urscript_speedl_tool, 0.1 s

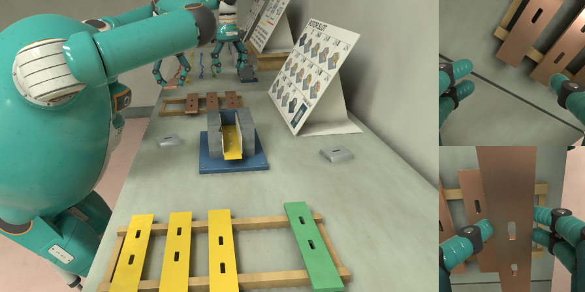R -167 291 1116, 0 100 0, -100 0 -3, 34, tips 0 -26 144, 12 25 146, -12 25 146. L 23 280 1255, 0 100 0, -85 0 -53, 74, tips 0 46 146, 12 -45 147, -12 -45 147. Base. Camera 401, -2 43 90, 100 5 0

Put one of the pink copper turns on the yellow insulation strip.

speedl(in_tool([0.060, -0.033, -0.038, 0.00, 0.00, 0.00]), a=5) # right
rq_move(217) # right
set_thumb([0.000, 0.000, 0.000]) # right
set_index([0.000, 0.000, 0.000]) # right
set_middle([0.000, 0.000, 0.000]) # right
speedl(in_tool([0.000, 0.000, 0.000, 0.00, 0.00, 0.00]), a=5) # left
rq_move(104) # left
set_thumb([0.000, 0.000, 0.000]) # left
set_index([0.000, 0.000, 0.000]) # left
set_middle([0.000, 0.000, 0.000]) # left
set_base([0.000, 0.000, 0.00])
